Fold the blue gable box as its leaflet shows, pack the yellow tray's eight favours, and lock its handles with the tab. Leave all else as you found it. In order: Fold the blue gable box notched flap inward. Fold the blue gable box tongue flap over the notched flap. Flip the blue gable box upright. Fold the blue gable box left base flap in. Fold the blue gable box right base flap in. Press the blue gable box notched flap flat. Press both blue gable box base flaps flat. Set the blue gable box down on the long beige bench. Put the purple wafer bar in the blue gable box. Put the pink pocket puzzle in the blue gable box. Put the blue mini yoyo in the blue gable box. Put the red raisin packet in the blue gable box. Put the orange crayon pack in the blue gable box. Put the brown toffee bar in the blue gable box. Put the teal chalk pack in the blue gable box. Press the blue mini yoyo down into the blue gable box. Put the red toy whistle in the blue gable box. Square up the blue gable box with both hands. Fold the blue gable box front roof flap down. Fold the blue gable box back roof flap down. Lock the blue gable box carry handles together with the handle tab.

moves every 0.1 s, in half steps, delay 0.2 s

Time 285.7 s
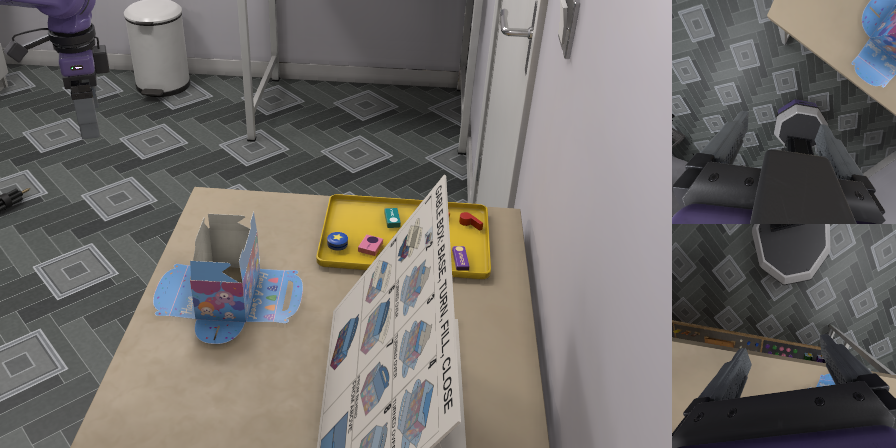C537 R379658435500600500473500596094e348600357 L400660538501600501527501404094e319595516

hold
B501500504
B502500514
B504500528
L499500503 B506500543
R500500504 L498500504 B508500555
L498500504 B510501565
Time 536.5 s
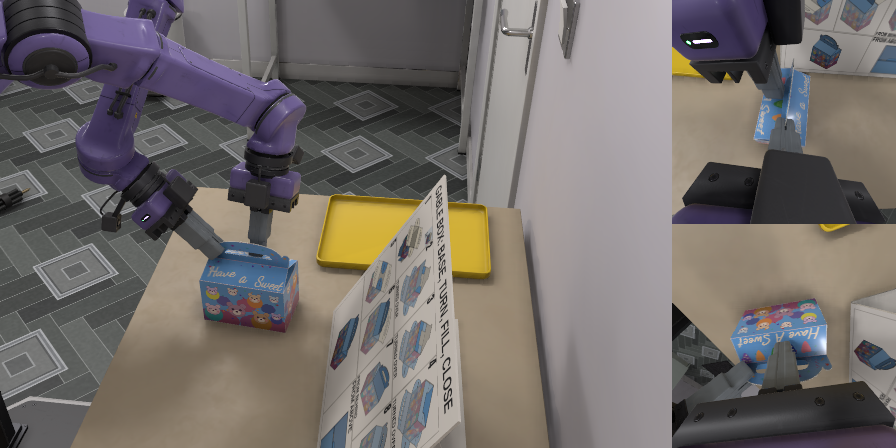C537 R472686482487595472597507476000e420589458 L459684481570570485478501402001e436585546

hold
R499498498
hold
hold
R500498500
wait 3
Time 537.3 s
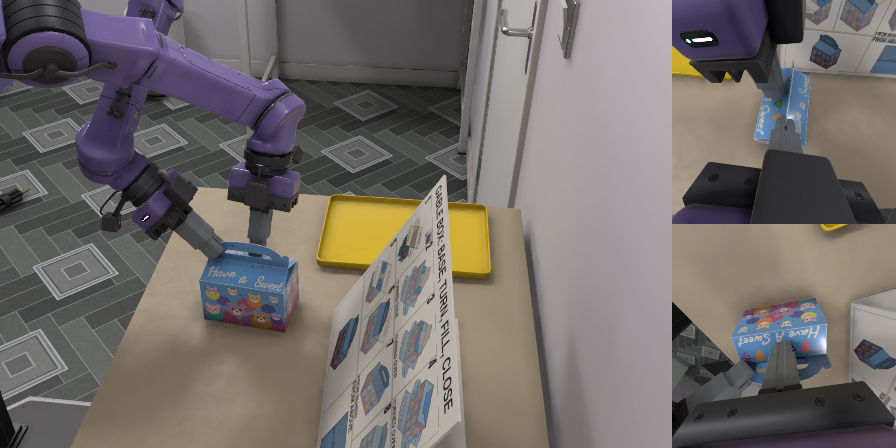C537 R472685482487595472597507476000e420589458 L459684481570570485478501402001e436585546

R499498498
hold
hold
R499498498
hold
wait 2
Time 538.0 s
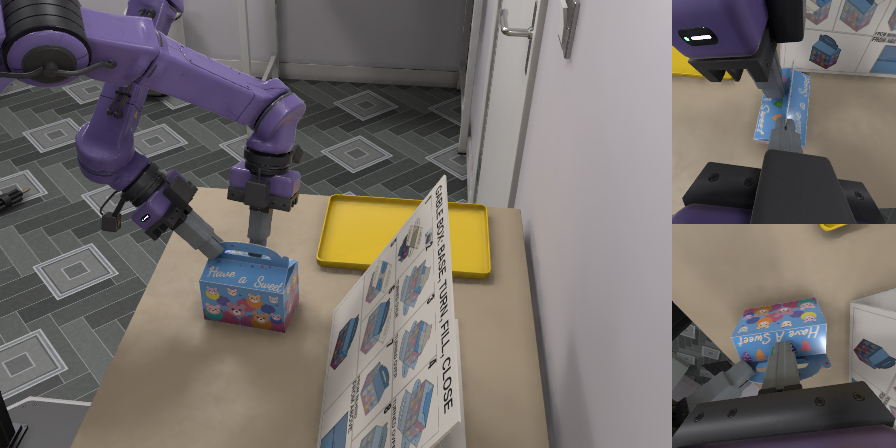C537 R472685482487595473597507476000e420589458 L459684481570570485478501402001e436585546

R498500501
R500498504
R500496504
R500494504
R500492500
R499492498
R498496494
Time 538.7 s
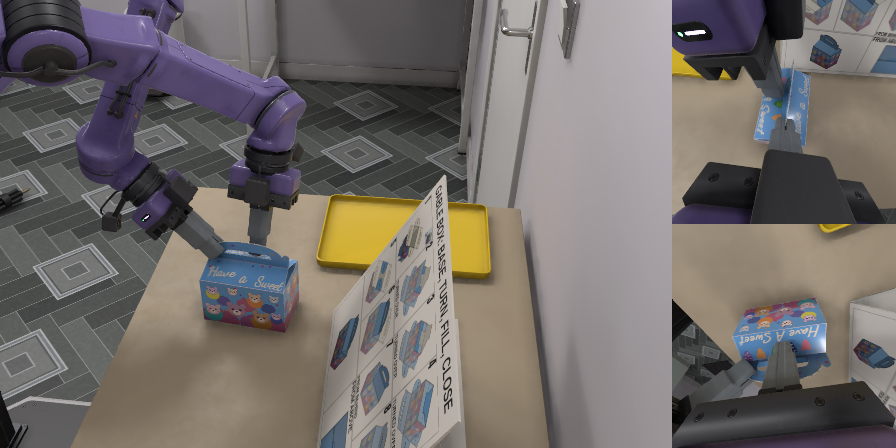C537 R472684483487595472597507476000e420588458 L459684481570570485478501402001e436585546

R498500494
R500504496
R501504497
R499506498
hold
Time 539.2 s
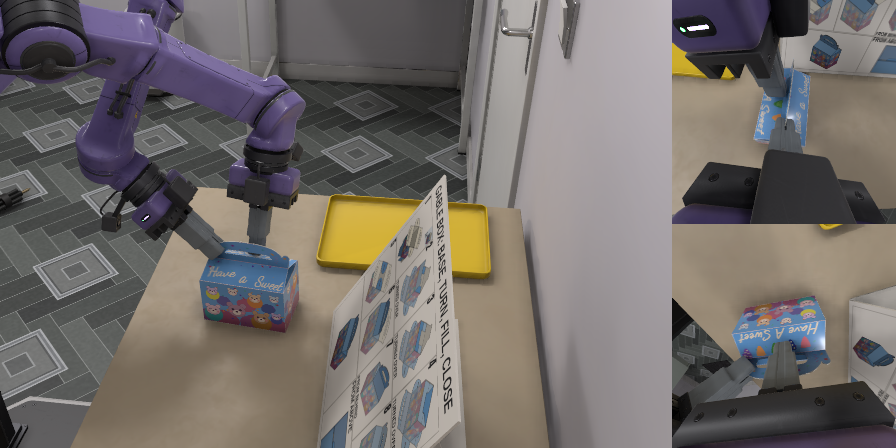C537 R472684482487595472597507476000e420588457 L459684481570570485478501402001e436585546

R499506498
R499506498
R499504498
hold
hold
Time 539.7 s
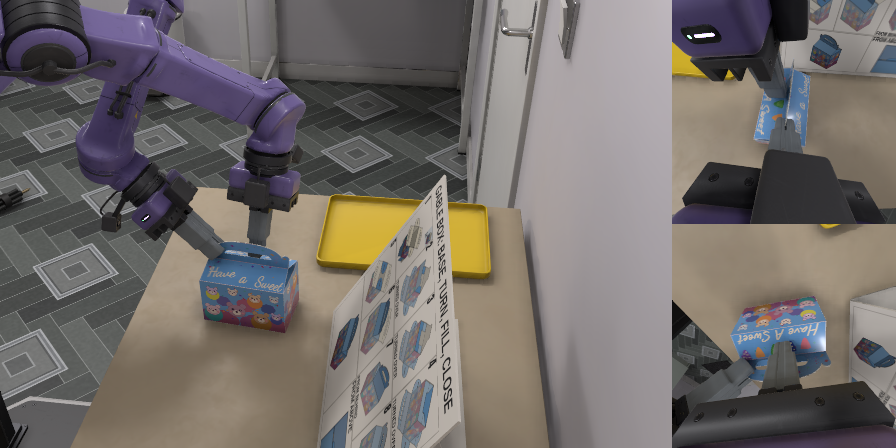C537 R472685482487595472597507476000e420588458 L459684481570570485478501402001e436585546

R498500501
R499498503
R502492506504500500500
R501488509508500497500 L500498500500500500514
R502484511513500494500e504472476 L500498500500500500507
R502482511518500491500 L500498500500500500495
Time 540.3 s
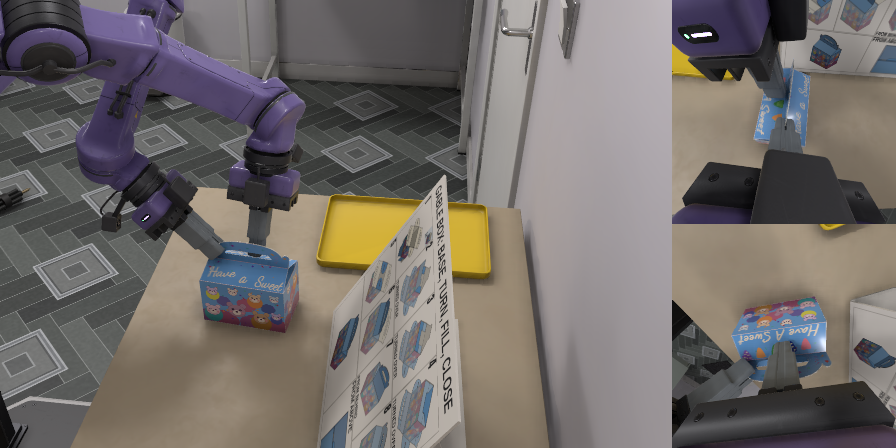C537 R472684482487596474597507477000e420587457 L459684481570570485478501402015e436585546

R502484511520500490500
R503486508518498491500 L500500500500500500505
R502490506513498494500 L500498500
hold
hold
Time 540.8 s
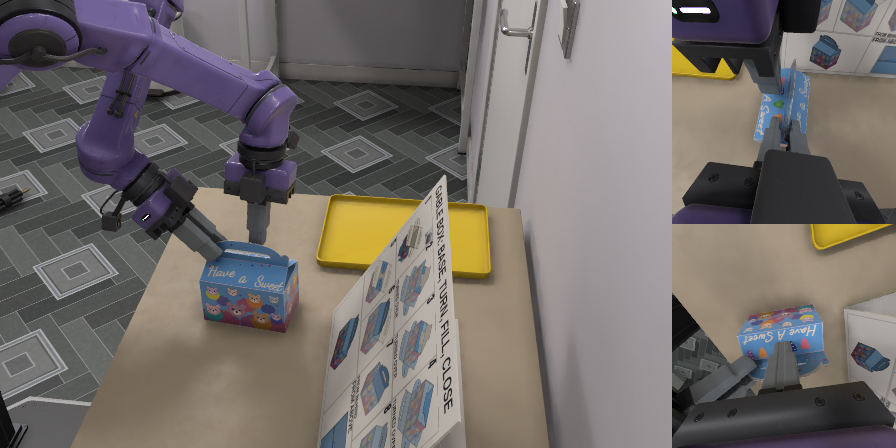C537 R472681484493599485597504478000e420580452 L459683481570570485478501402015e436585546

R500500500
hold
hold
R500498500
R500488500
R501474502
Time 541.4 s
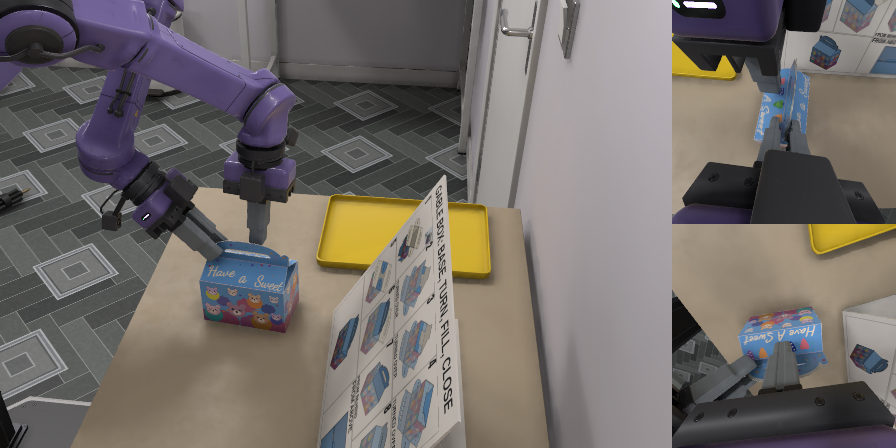C537 R472681484493599486597504478000e420580451 L459683481570570485478501402015e436585546

R503452501
R504438500503500498500
R503434493510500496500
R501438487517500497500 L500498500500500500506
R500450474525502494500e486450426 L499496498
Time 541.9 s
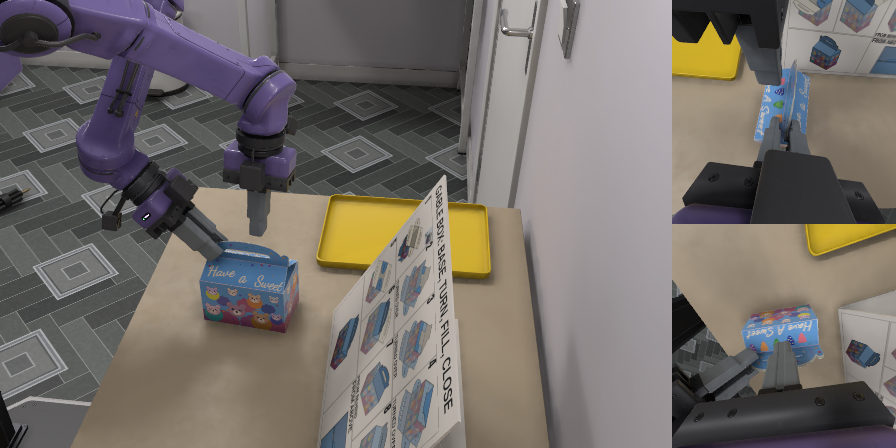C537 R473672484494599488598503478000e419573449 L459683481570570485478501402015e436585546

R498464463531502492500 L499492498500500500509
R496478453537502491500 L499490498
R495486447541500491500 L500486500500500500511
R494492445543500489500 L500486500
R494494445543500489500 L500486500500500500512
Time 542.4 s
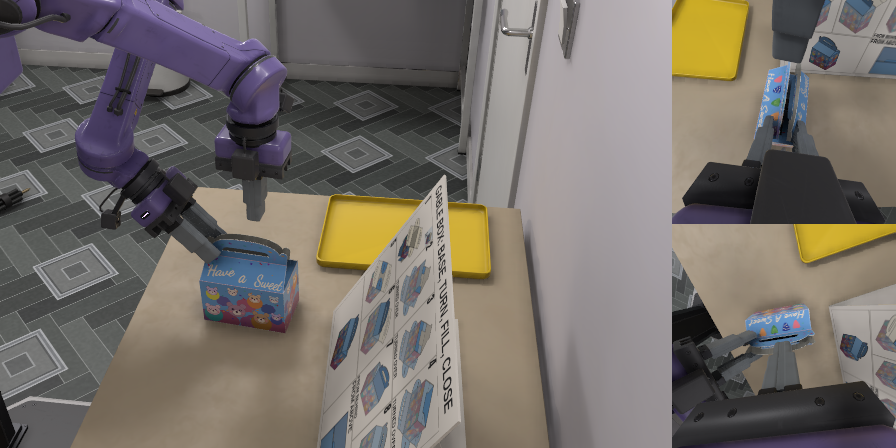C537 R473665477500600509597502478000e416564431 L459682481570570485478501402041e436584546

R493498448543500489500 L498488501
R494502449543500489500 L497490502500500500512
R493512452545500488500e466556370 L496490500
R495522454545500488500 L496488500500500500508
R494536457545502488500 L496484500
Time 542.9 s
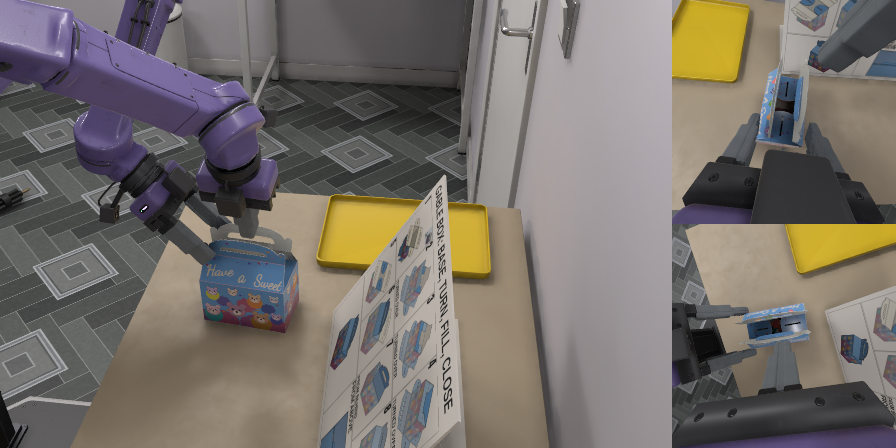C537 R472664467506593536598501479000e410568405 L458679481569570485478501402065e436582547

R495546458542502488500 L495480503
R496550464536502489500 L495474503
R499548468528500492500 L496470505
R498540475518500495500 L497466507
R497530481511500498500 L500466512499500498483e496480524
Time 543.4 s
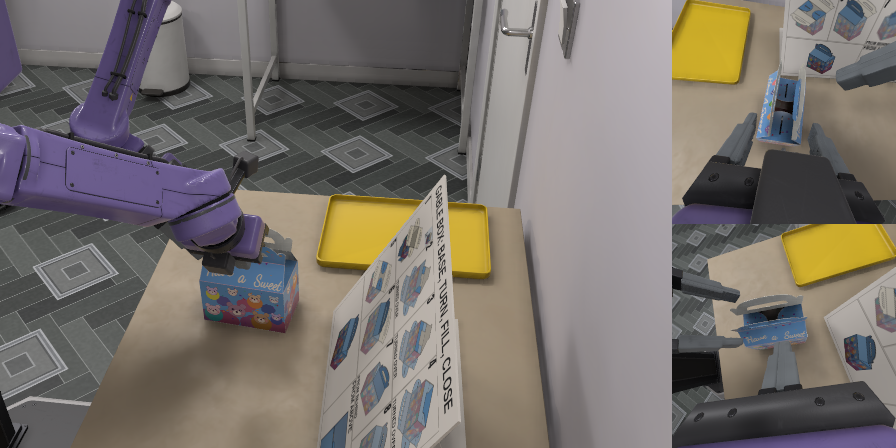C537 R471672459514578561598500478000e403586387 L457676481569570485478501402073e435578548

L501470516496500500500
R498508497 L504474521491500501466
L507482526486500504500
R500500500 L509490530480500506494
L510496527482500505500
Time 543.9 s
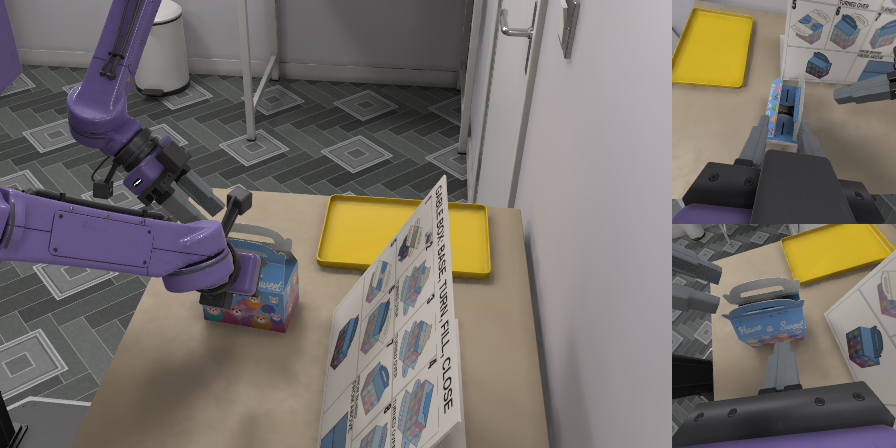C537 R470677455515574566598500478000e401591384 L458669484569570482478497403037e435575555

L507500522485500502500
L504500514491500501500
hold
hold
hold
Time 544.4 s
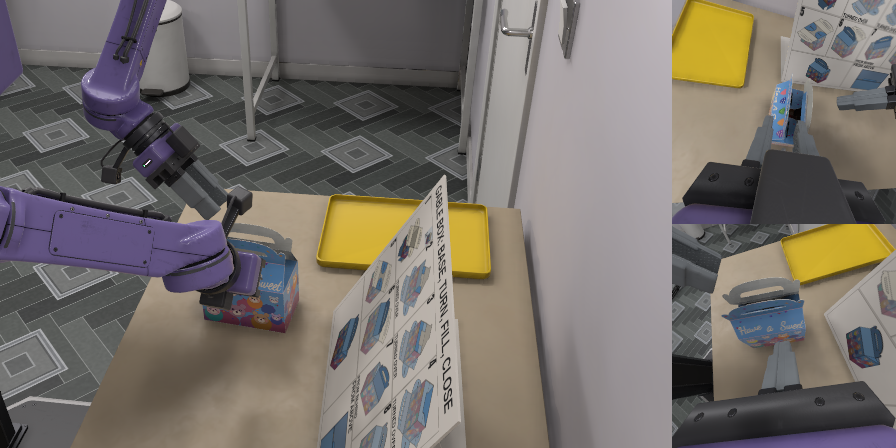C537 R470677455515574566598500478000e401591384 L459669489568570476478487403031e435576565

hold
L499500491504500500497
L497502481509500499490
L496504467517500497496
L493504459523500495500
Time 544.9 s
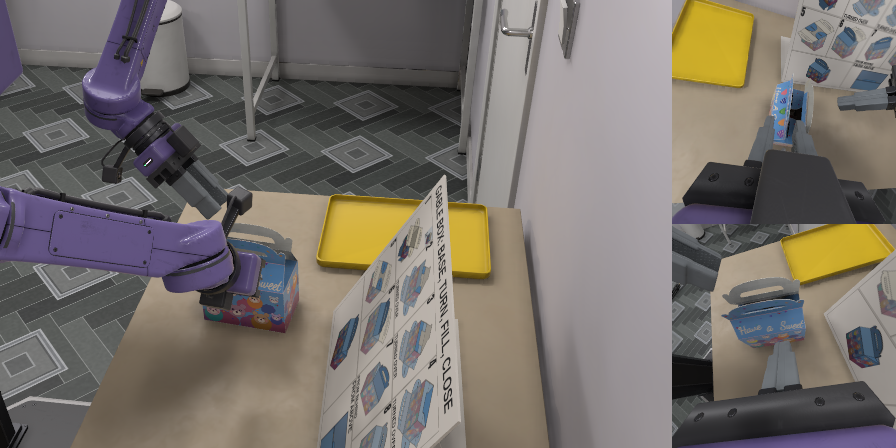C537 R470677456515574566598500478000e401591384 L459669487568570477478490403021e435576563

L493504455526498493497
L493504455527498495500
L495508458525498494500
L501512464521500496500
L511518472
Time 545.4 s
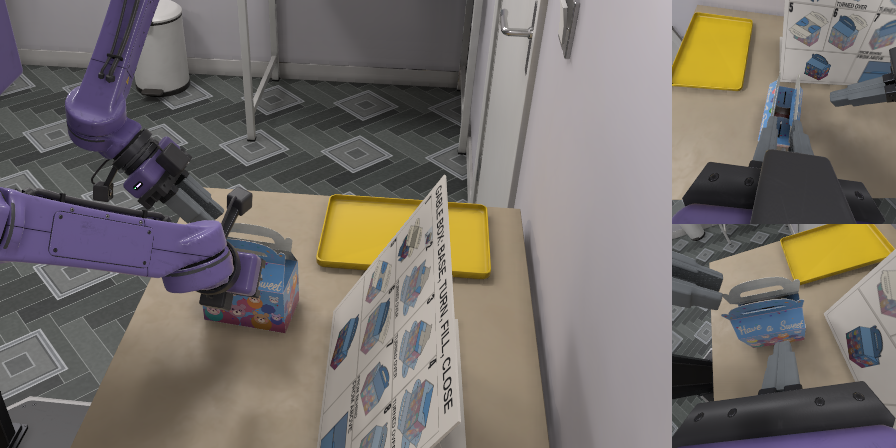C537 R470677455515574566598500478000e401591384 L458670479571570489479506402021e433575546

L519522481
L520522490
L518520495
L512512500
hold
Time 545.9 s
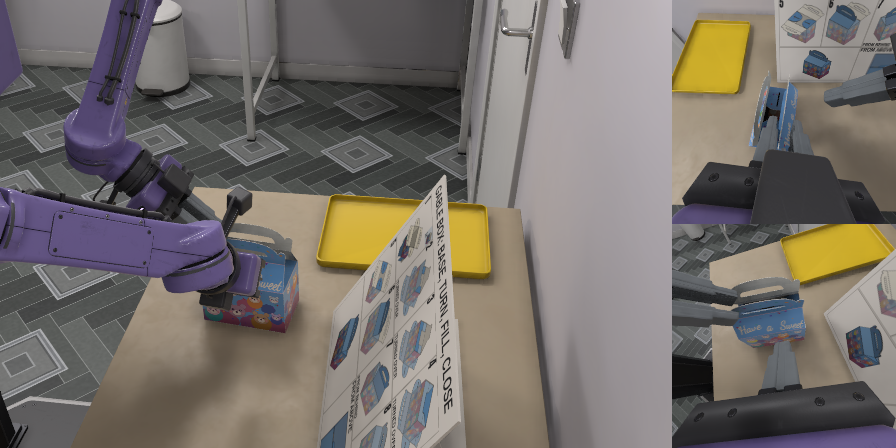C537 R470677455515574566598500478000e401591384 L461674475571570493479512403021e433578539

hold
L500500500500500500489
hold
hold
hold
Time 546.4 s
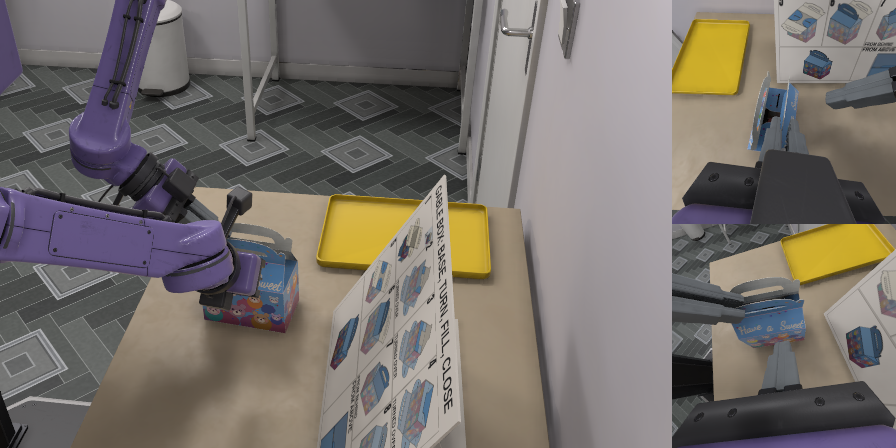C537 R470677455515574566598500478000e401591384 L462675475571570493479512403009e433579539

L500500500500500500492
hold
hold
hold
hold
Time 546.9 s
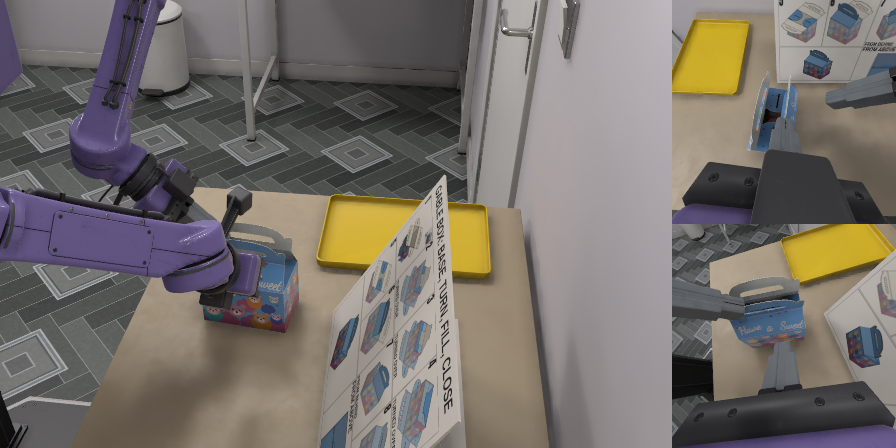C537 R470677455515574566598500478000e401591384 L462675475571570493479512403000e433579539

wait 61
Le510520515
Le521550537
L500500500e526578557
Le524596565
Re499506498 Le517604565
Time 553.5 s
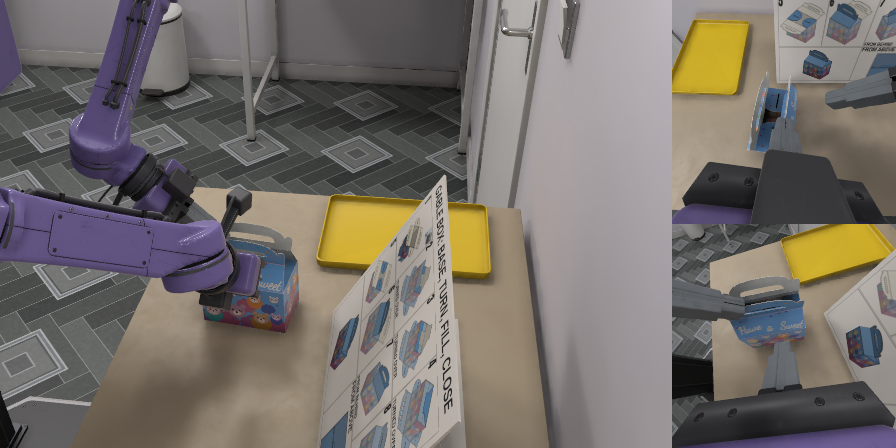C537 R470677455515574566598500478000e401591384 L462675475571570493479512403000e436585544

Le510608560
Le500610557
Le490612549
Le483612544
Le474612538
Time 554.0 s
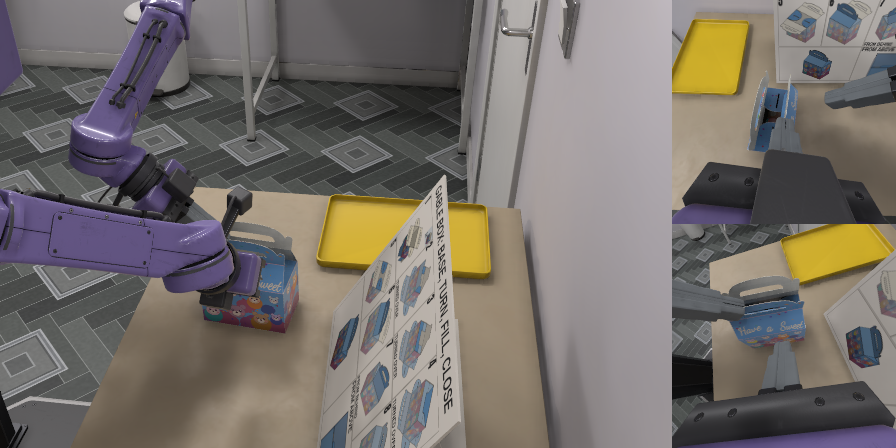C537 R470677455515574566598500478000e401592384 L462675475571570493479512403000e437606556

L501500502503500498500e477586519
L500500500510500496500
R499492503 L500498496518500495500
R500482507 L496498490523500495500
R500468512489500502500 L497498488527500495500
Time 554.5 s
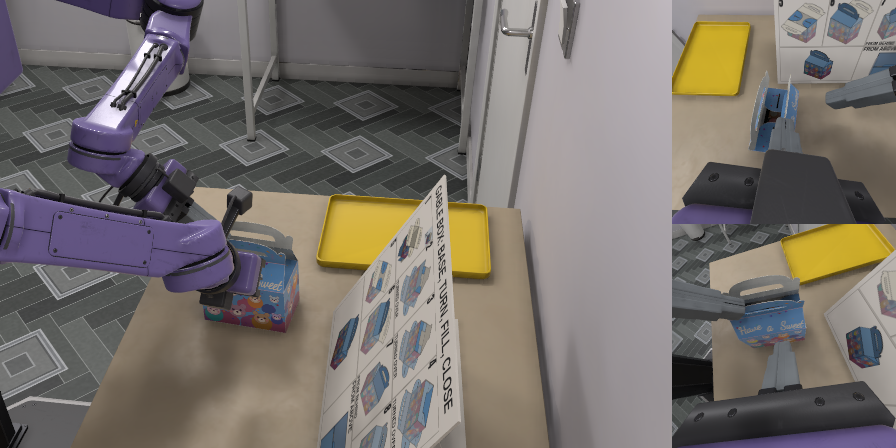C537 R470677456515574566598500478000e401592384 L462675475572569496479516404000e434620558

R499458517477500505500 L497498488531500492500e500476436
R500456519465500508500 L496500490535500492500
R500460519459500509500 L496500490535500492500
R501466516456500509500 L497500488537500491500
R502472518454500510500e531416594 L496502486537500491500
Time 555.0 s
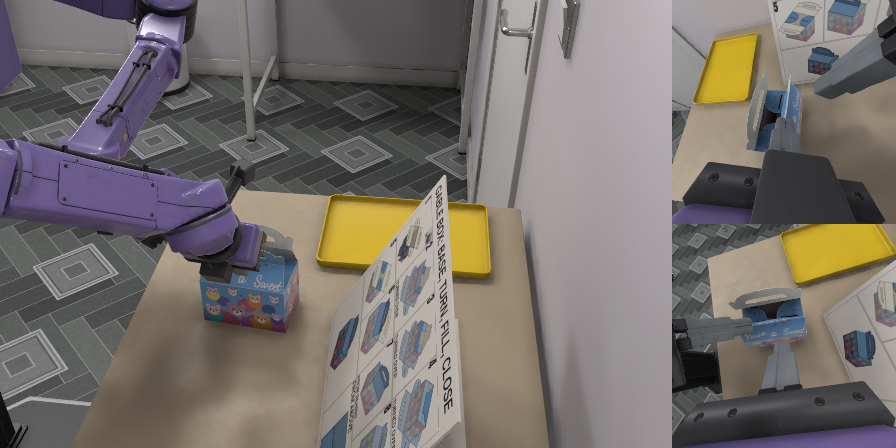C537 R470670459512584554598500478000e405578391 L461674473575565511480538410000e434615546

R501480521454500510500 L496502486540500492500
R500488523454500510500 L497502488538500493500
R502494525453500508500 L497502488537500491500
R501500528454500510500 L497502488535500492500
R502502529454500510500 L497502488533500493500
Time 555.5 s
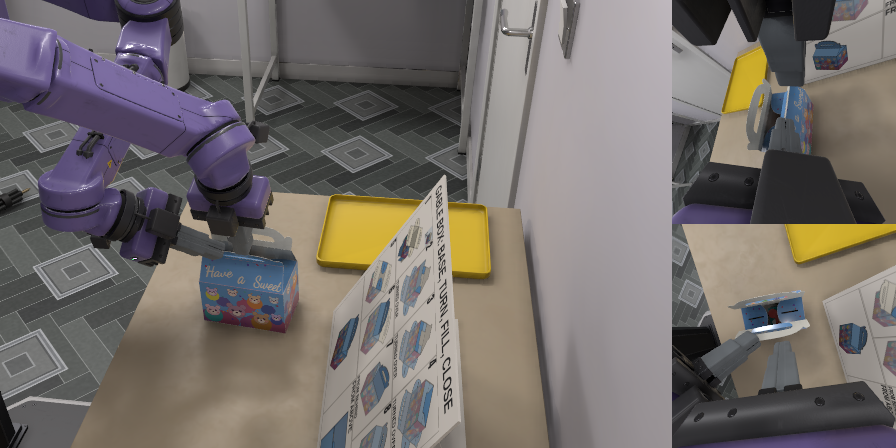C537 R470666464505597522598500478000e411564411 L461675470579554528484564425000e431610530

R501506528454500510500 L498502489531500492500
R502504529456500509500 L497502492527500495500e472506456
R503504531456498509500 L497502492525500494500
R503508531456500509500 L497502495517500497500
R501514532456498509500 L498502497
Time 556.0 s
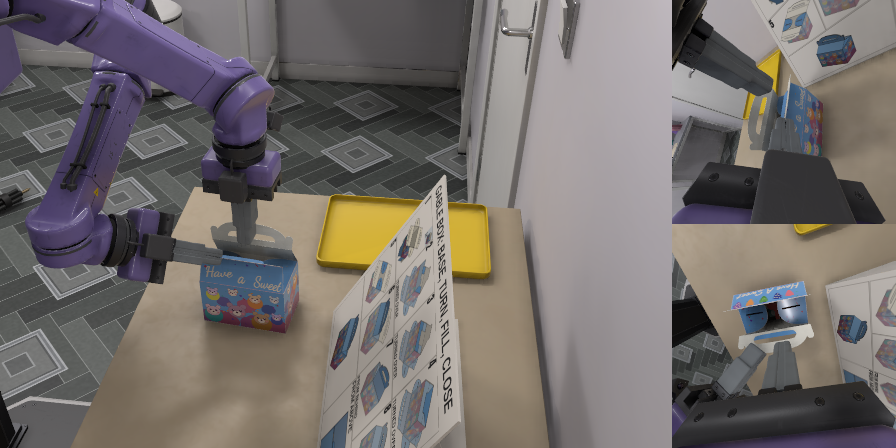C537 R471667469498600491598500479000e415562436 L460675468581543539487579439000e425610519

R501524528459500509500
R501538521462500507500
R501548513473500505500
R500554507
R500548500
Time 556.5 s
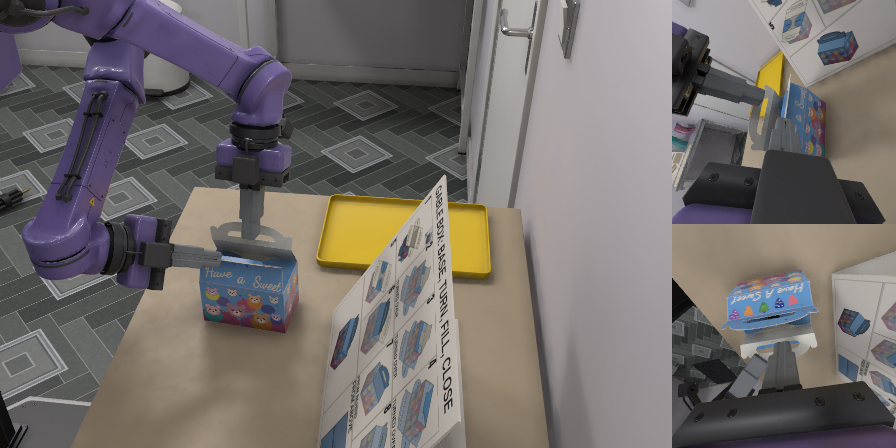C537 R471672474492594467598500478000e417573455 L460676467582542540488580441000e423610517

R499540498
R499526498
hold
hold
hold
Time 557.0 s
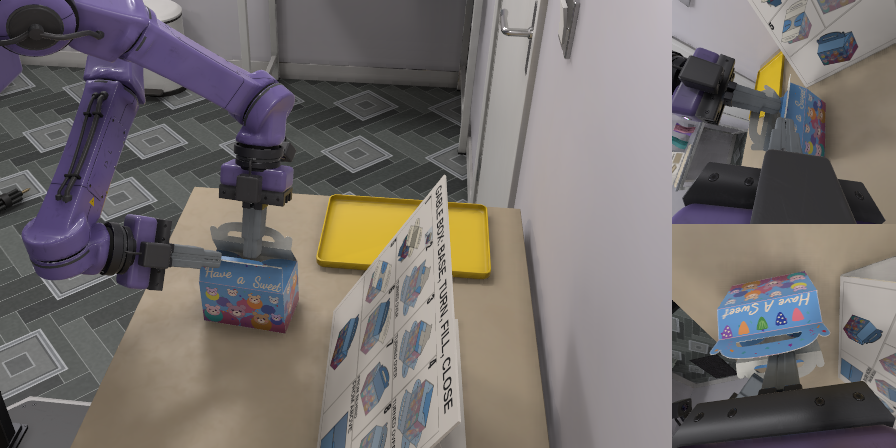C537 R471680474492593464598500479000e418579457 L460676467582542540488580441000e423610517

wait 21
R501502497
R500504496
R498504494
R497502492
R498498494
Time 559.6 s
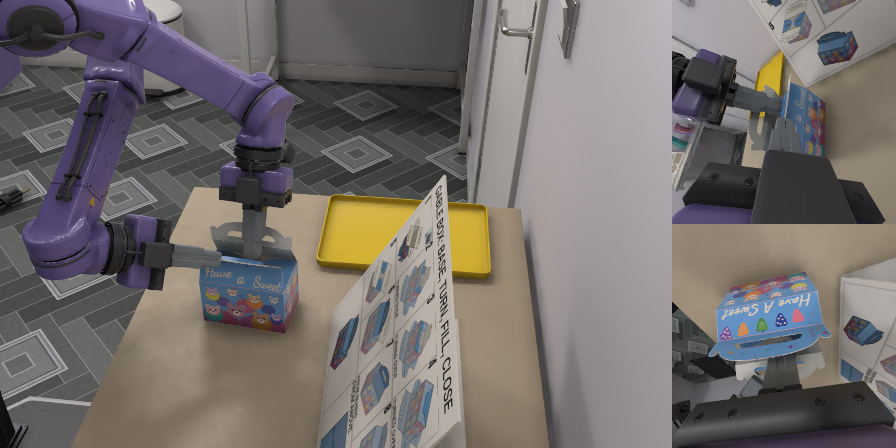C537 R471680474492593464598500479000e419579457 L460676467582542540487580441000e423610517

R498496494
R500494496
R500494496
hold
R499496498
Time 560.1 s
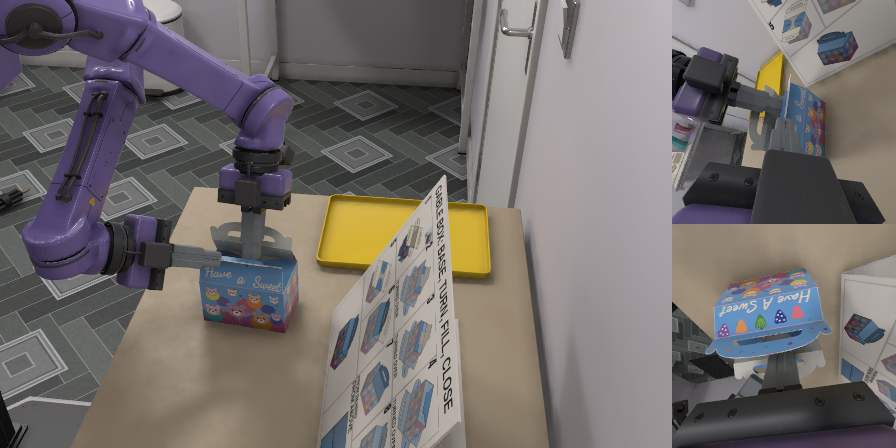C537 R471680473492593465598500479000e418578457 L460676467582542540487580441000e423610517

hold
hold
hold
hold
hold
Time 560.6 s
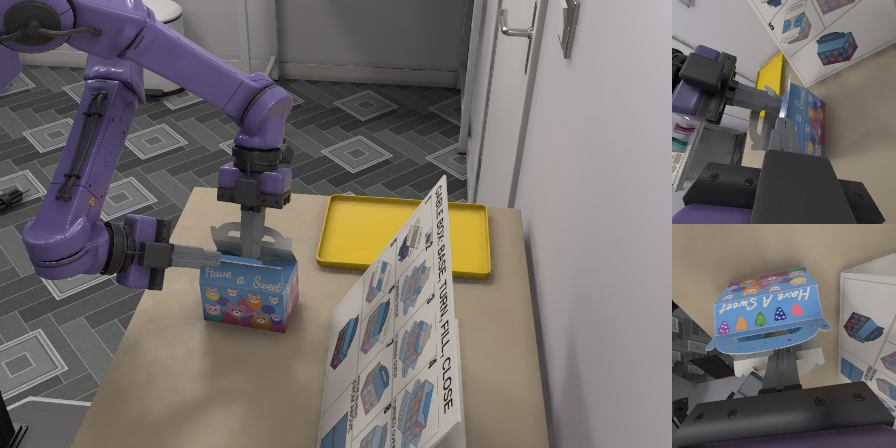C537 R471679472492593464598500479000e418578457 L460676467582542540487580441000e423610517

hold
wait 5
R501500502
R502498506
R503496508
hold
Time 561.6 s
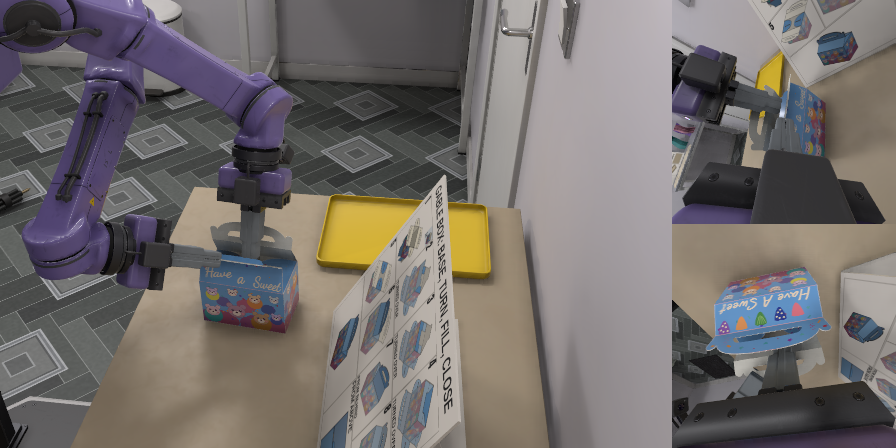C537 R471679472492593464598500479000e418578457 L460676467582542540487580441000e423610517

hold
hold
hold
R498488501e500494493
R499476503
R500462504504500500500
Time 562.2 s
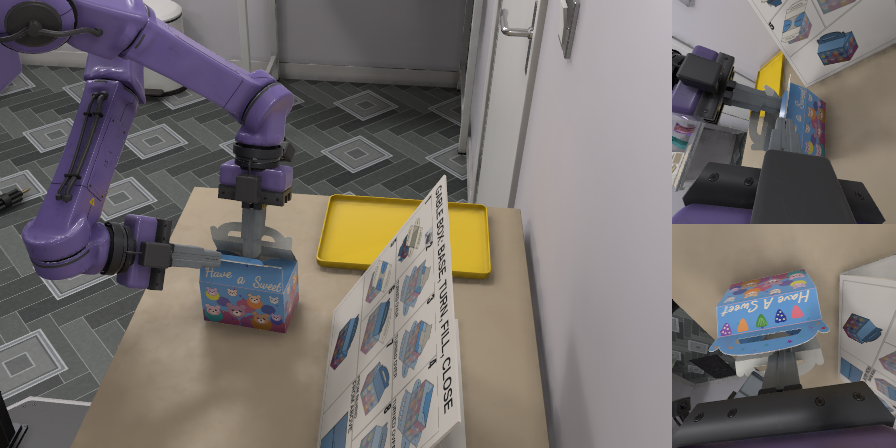C537 R471679473492593464598500479000e418578457 L460676467582542540488580441000e423610517

R503458505512500497500
R505462504523500495500 L499500503496500500500
R508468505533500493500 L500498504489500502500
R509476504540500492500 L502496506482500505500
R512480504542500492500 L503496508475500506500
